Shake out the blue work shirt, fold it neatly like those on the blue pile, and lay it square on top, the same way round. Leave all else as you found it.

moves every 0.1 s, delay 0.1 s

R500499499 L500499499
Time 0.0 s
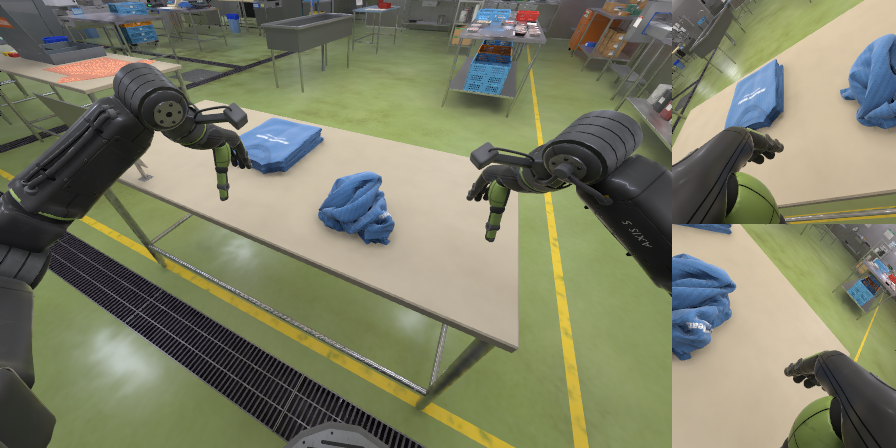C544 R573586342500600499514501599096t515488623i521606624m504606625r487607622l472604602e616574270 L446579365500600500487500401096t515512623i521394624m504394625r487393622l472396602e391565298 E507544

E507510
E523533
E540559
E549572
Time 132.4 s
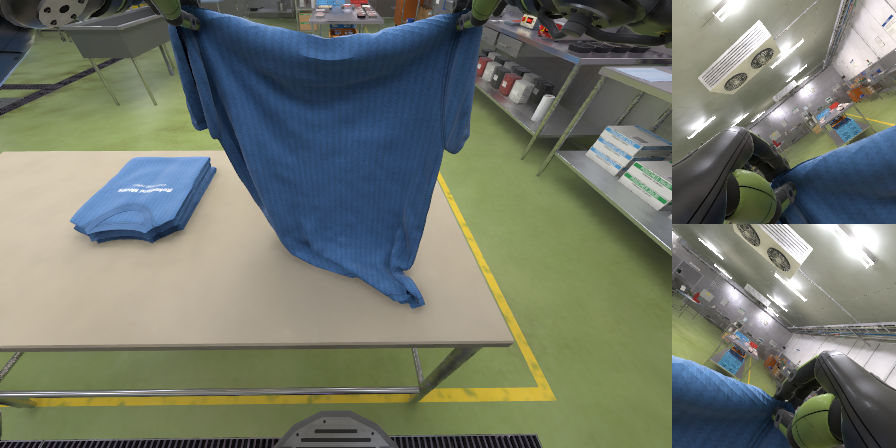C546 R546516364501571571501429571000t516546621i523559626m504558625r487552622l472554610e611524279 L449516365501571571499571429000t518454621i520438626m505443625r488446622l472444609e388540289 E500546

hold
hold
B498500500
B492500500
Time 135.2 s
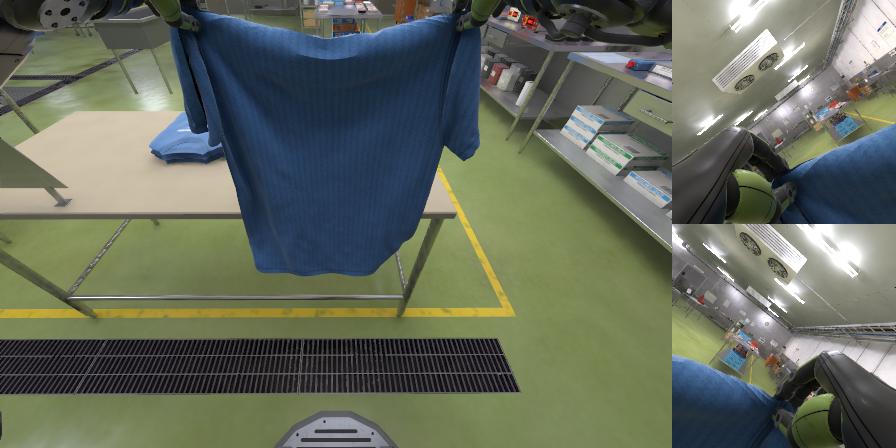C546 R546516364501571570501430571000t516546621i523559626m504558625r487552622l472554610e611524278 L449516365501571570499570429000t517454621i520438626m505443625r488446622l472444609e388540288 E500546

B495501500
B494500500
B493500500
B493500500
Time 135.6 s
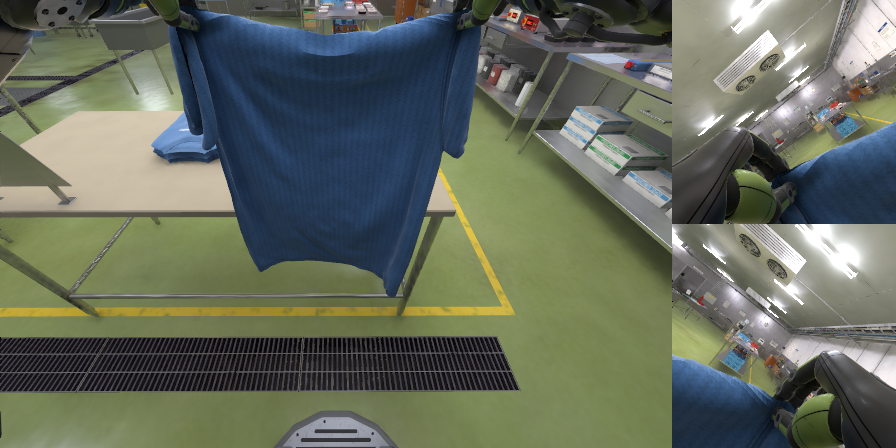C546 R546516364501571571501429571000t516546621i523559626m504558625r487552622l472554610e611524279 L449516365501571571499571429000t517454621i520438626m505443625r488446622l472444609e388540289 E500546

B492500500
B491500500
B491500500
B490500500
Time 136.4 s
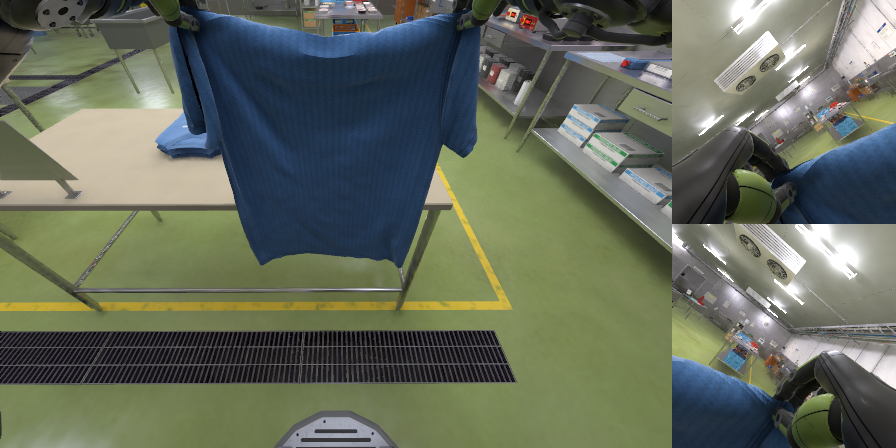C546 R546516364501571571501429571000t516546621i523559626m504558625r487552622l472554610e611524279 L449516365501571571499571429000t517454621i520438626m505443625r488446622l472444609e388540289 E500546

B489501500
B490500500
L500498498 B490500500
B490500500
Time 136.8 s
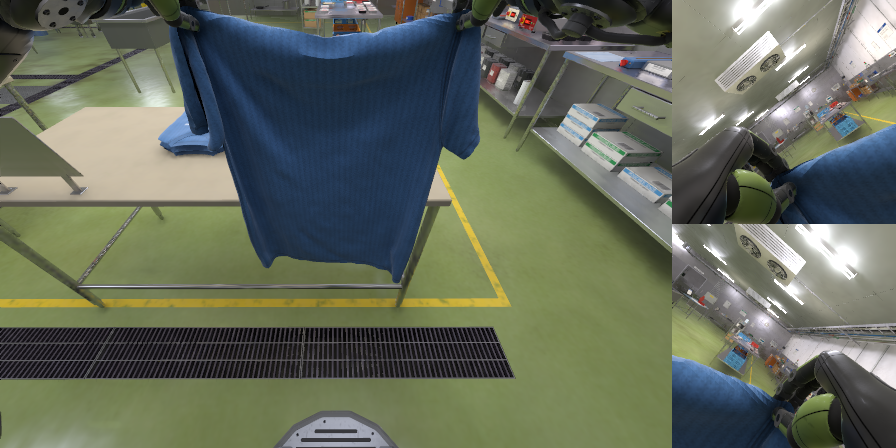C546 R546516364501571571501429571000t516546621i523559626m504558625r487552622l472554610e611524279 L449516365501571571499571429000t517454621i520438626m505443625r488446622l472444609e388540289 E500546

B490500500
B490500500
B490500500
B491500500
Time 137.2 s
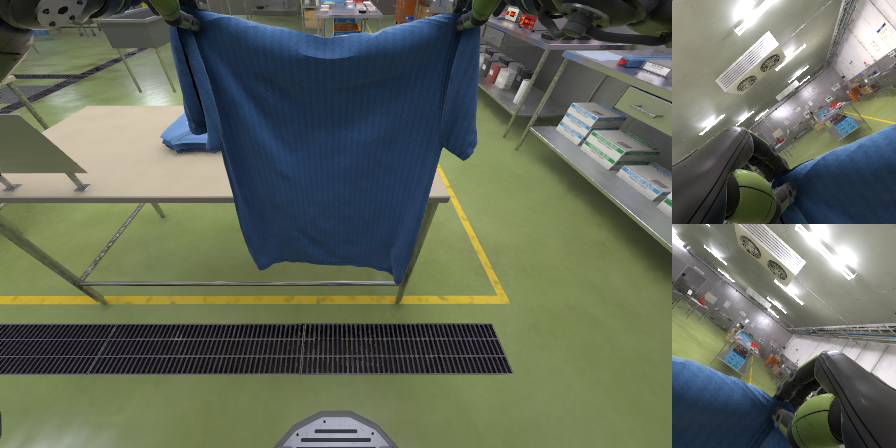C546 R546516364501571571501429571000t516546621i523559626m504558625r487552622l472554610e611524279 L449516365501571571499571429000t517454621i520438626m505443625r488446622l472444609e388540289 E500546

B492500500
B493501500
B493501500
B494500500
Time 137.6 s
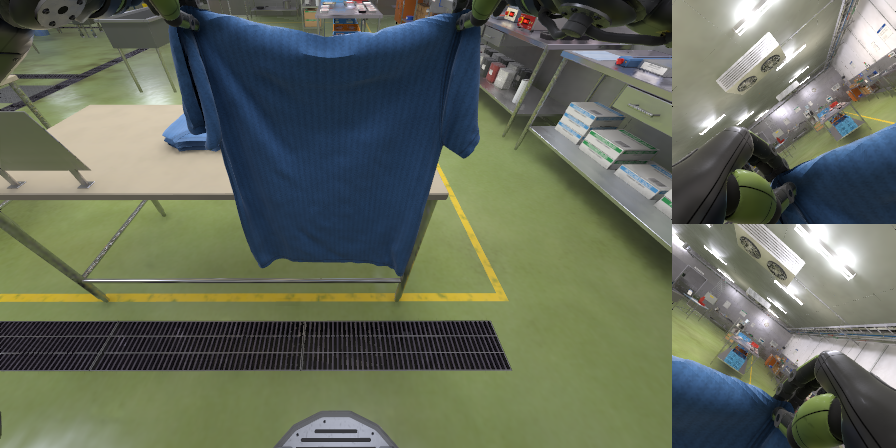C546 R546516364501571571501429571000t516546621i523559626m504558625r487552622l472554610e611524279 L449516365501571571499571429000t517454621i520438626m505443625r488446622l472444609e388540289 E500546

B495500500
B496500500
B496500500
hold
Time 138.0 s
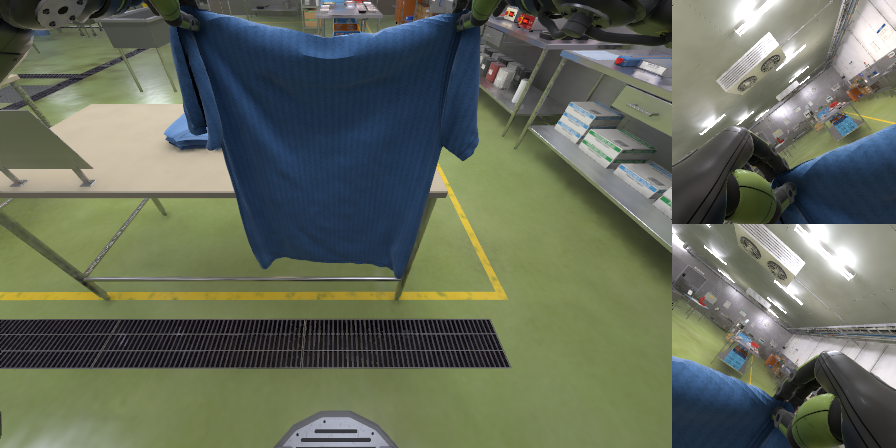C546 R546516364501571571501429571000t516546621i523559626m504558625r487552622l472554610e611524279 L449516365501571571499571429000t517454621i520438626m505443625r488446622l472444609e388540289 E500546

B498500500
hold
hold
hold
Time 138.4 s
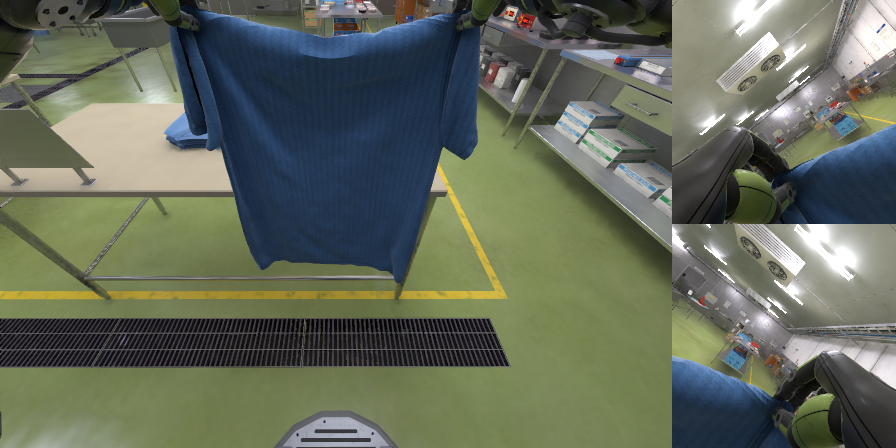C546 R546516364501571571501429571000t516546621i523559626m504558625r487552622l472554610e611524279 L449516365501571571499571429000t517454621i520438626m505443625r488446622l472444609e388540289 E500546

hold
hold
hold
hold
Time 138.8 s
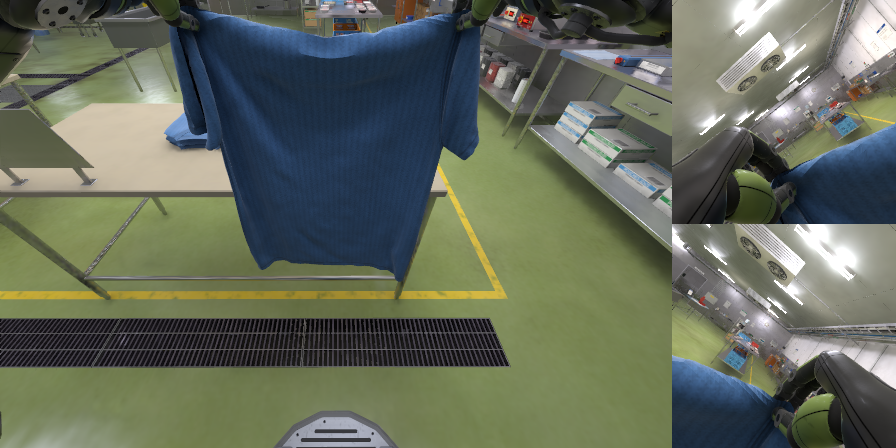C546 R546516364501571571501429571000t516546621i523559626m504558625r487552622l472554610e611524279 L449516365501571571499571429000t517454621i520438626m505443625r488446622l472444609e388540289 E500546

hold
hold
hold
hold
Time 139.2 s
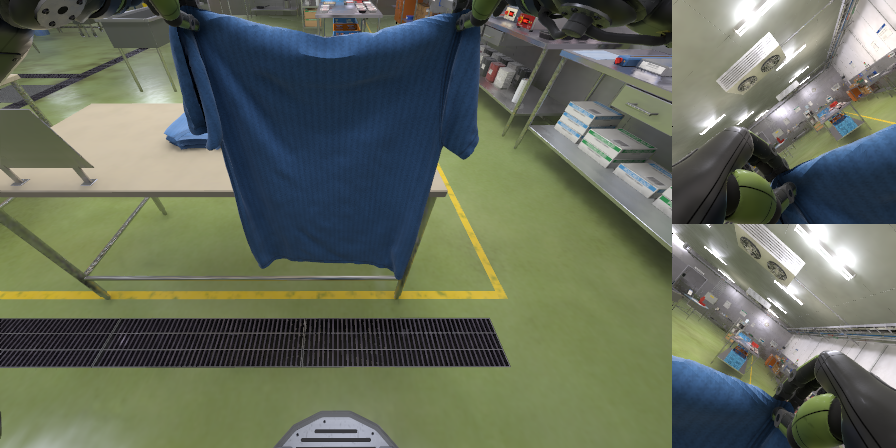C546 R546516364501571571501429571000t516546621i523559626m504558625r487552622l472554610e611524279 L449516365501571571499571429000t517454621i520438626m505443625r488446622l472444609e388540289 E500546

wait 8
R500463512 L500463512
R500427525 L500428524
R500421525 L501421525e539454516
R500451514 L501451515
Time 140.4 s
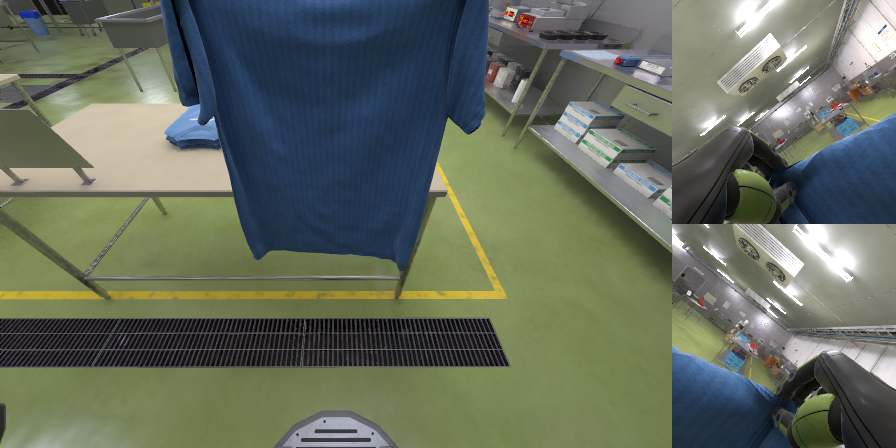C546 R546501370501571570501430571000t516546621i523559626m504558625r487552622l472554610e605517281 L449501370501571570499570429000t517454621i520438626m505443625r488447622l472444609e395532293 E500546

R500487500 L500487501
R500531486 L499531485
R500566475 L499566474
R500576472 L499576472e464542482
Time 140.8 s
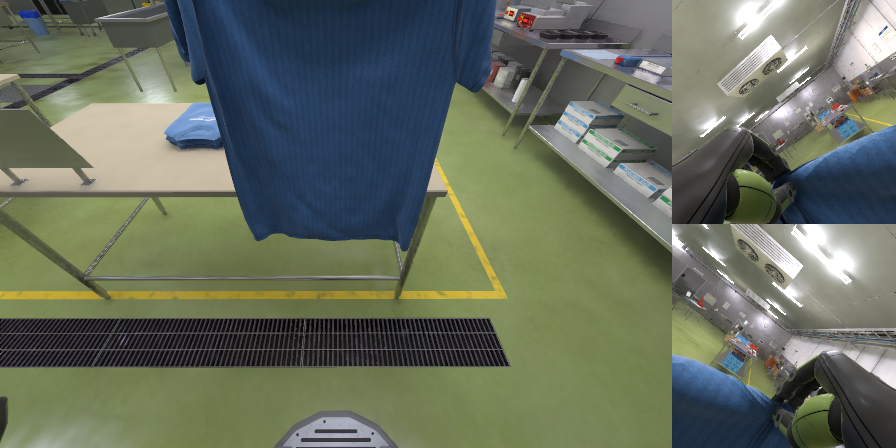C546 R546495371501571571501429571000t516546621i523559626m504558625r487552622l472554610e602515282 L449495372501571571499571429000t517454621i520438626m505443625r488447622l472444609e398529294 E500546

R500547481 L500547482
R500511494 L500510494
R500466511 L500466511
R500431524 L501432524
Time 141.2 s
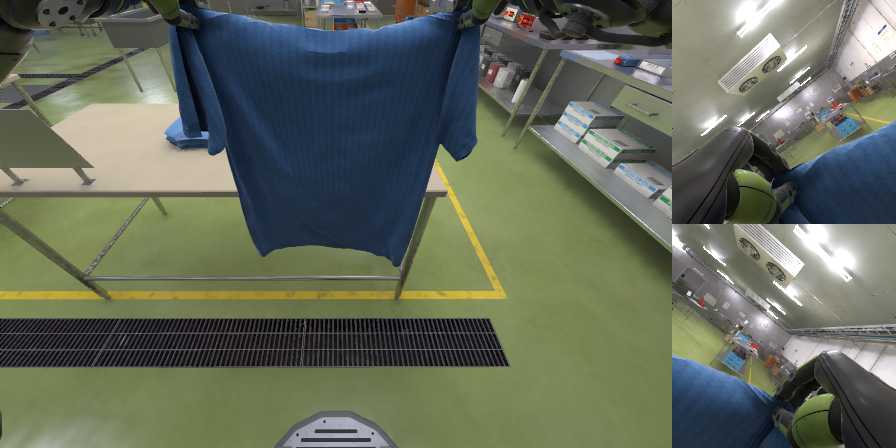C546 R546515364501570571501429570000t516546621i523559626m504558625r487552622l472554610e611524279 L449515365501570571499571430000t517454621i520438626m505443625r488447622l472444609e388540289 E500546

R500422526 L501423526e538455515
R500450515e475476505 L501451514
R500488500 L500487500
R500532485 L499531486
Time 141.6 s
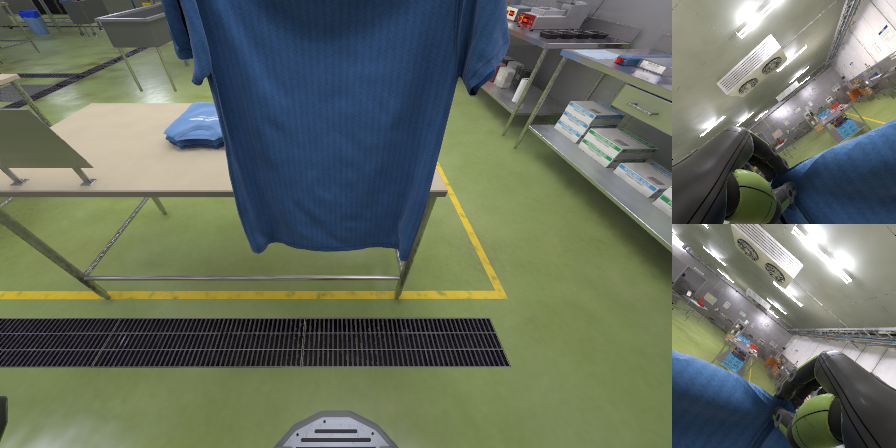C546 R546489373500571570501430571000t516546621i523559626m504558625r487552622l472554610e599512282 L449489374501571570499570429000t517454621i520438626m505443625r488447622l472444609e401525294 E500546

R500566475 L499566475
R500575473 L499575472
R500548482 L500548481e479525487
R500509495 L500510495e495501495
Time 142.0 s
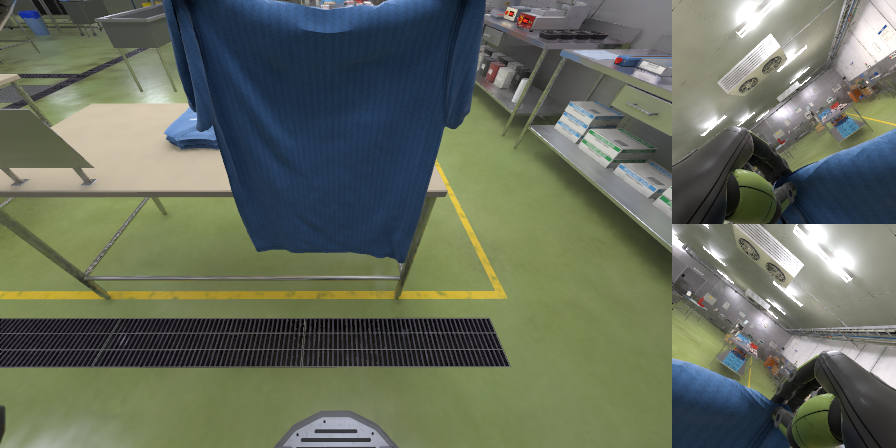C546 R546512365501570571501429570000t516546621i523559626m504558625r487552622l472554610e610522279 L449512366501570571499571430000t517454621i520438626m505443625r488447622l472444609e390539290 E500546

R501465511 L500465511
R501432523 L501432523
R500423526500500500500 L501423526
R500451515 L501451515
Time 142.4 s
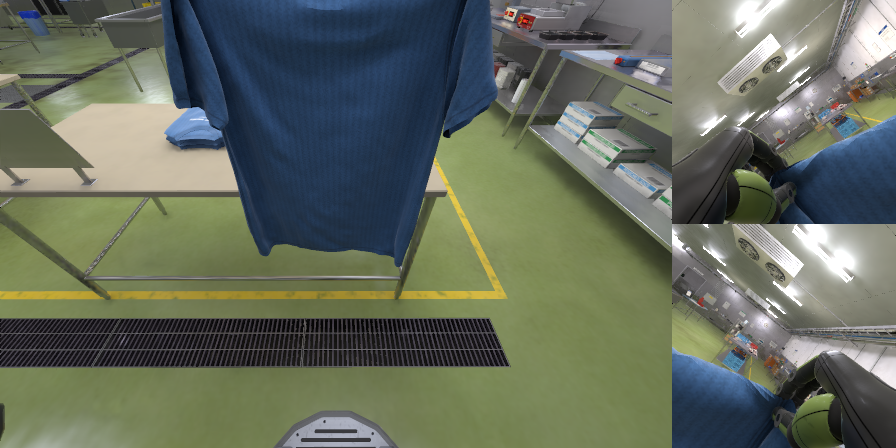C546 R546501370501571571501429571000t516546621i523559626m504558625r487552622l472554610e605518281 L449501370501571571499571429000t517454621i519438626m505443625r488447622l472444609e395532293 E500546

R500487501 L500487501
R500531486 L499531486e480519493
R500566474 L499566474e464539486
R500576472e532531487 L499576472e464543482
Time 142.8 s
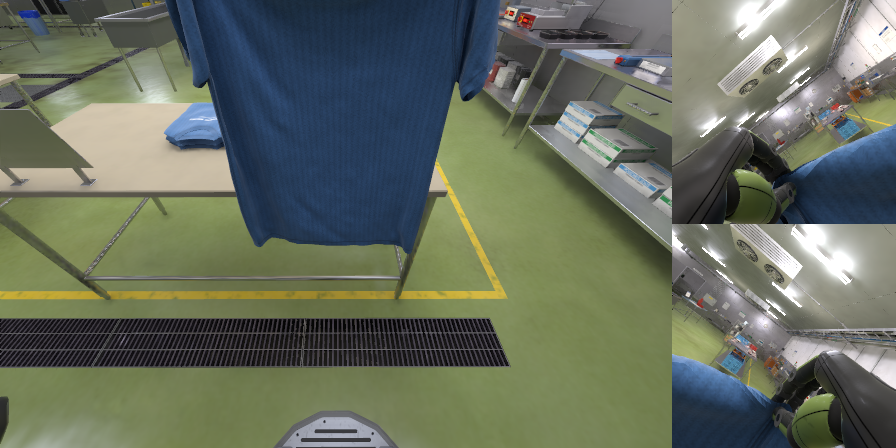C546 R546495371501571571501429571000t516546621i523559626m504558625r487552622l472554610e602515282 L449495372501571571499571429000t517454621i519438626m505443625r488447622l472444609e398529294 E500546

R500548481 L500548481
R500516492 L500516492
hold
hold
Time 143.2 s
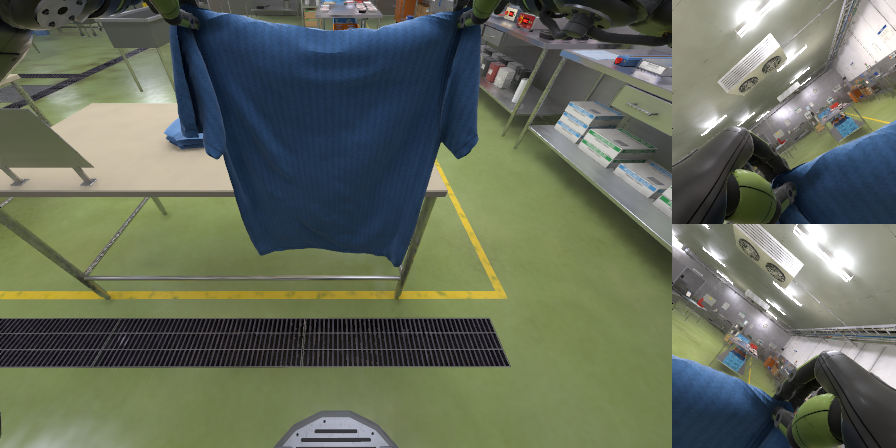C546 R546515363501570572501428570000t516546621i523559626m504558625r487552622l472554610e611523278 L449516364501570571499571430000t517454621i519438626m505443625r488447622l472444609e388540289 E500546

hold
hold
hold
hold
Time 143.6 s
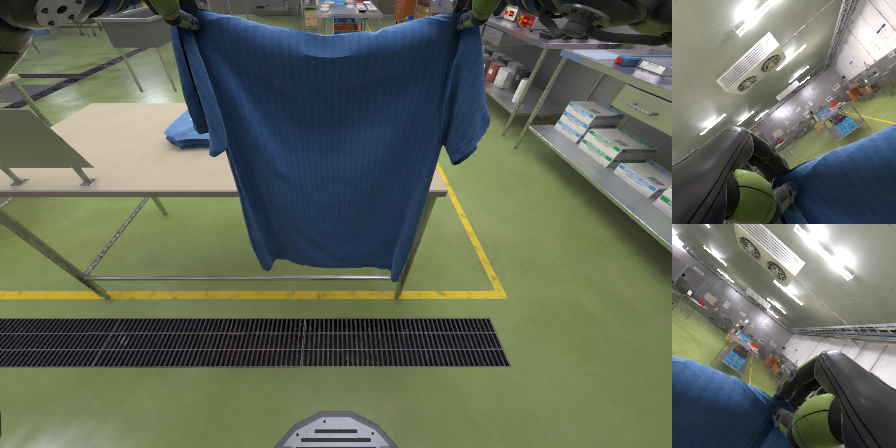C546 R546516364501571571501429571000t516546621i523559626m504558625r487552622l472554610e611523278 L449516364501571571499571429000t517454621i519438626m505443625r488447622l472444609e388540289 E500546

hold
R500499499 E500499
E500486
E500464
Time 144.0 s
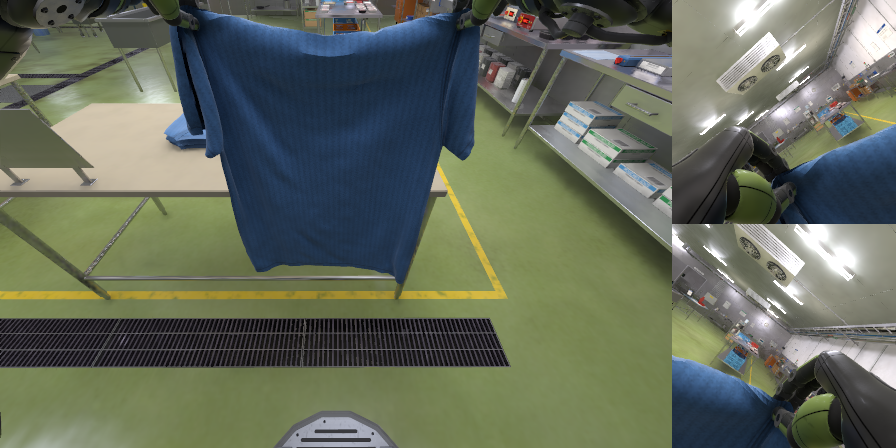C546 R546516364501570571501429570000t516546621i523559626m504558625r487552622l472554610e611523278 L449516364501571571499571429000t517454621i519438626m505443625r488447622l472444609e388540289 E500546

E500445
E500446
E500463
hold
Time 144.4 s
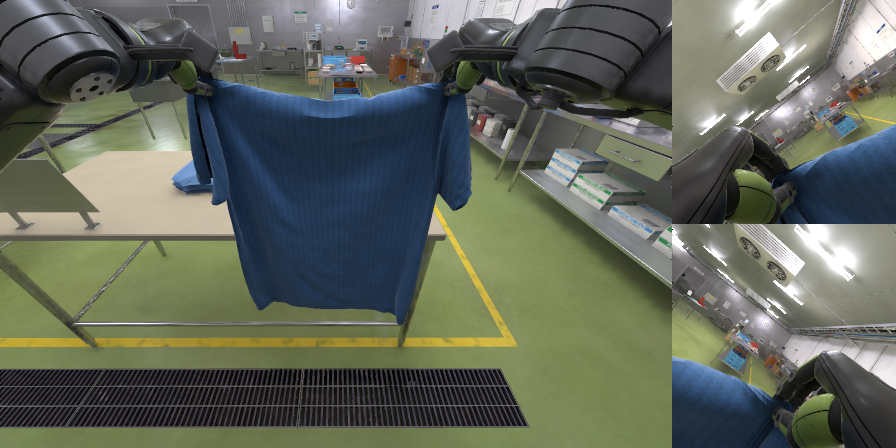C536 R546520362501570571501429570000t516546621i523559626m504558625r487552622l472554610e611527277 L449520363501571571499571429000t517454621i519438626m505443625r488447622l472444609e388544287 E500535

hold
hold
hold
hold
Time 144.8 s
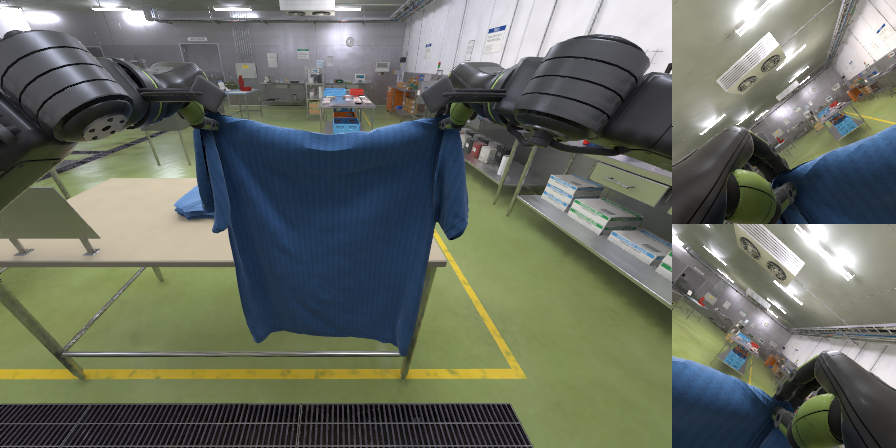C532 R546521361501571571501429570000t516546621i523559626m504558625r487552622l472554610e611529276 L449521362501571571499571429000t517454621i519438626m505443625r488447622l472444609e388545287 E500531

hold
hold
hold
hold
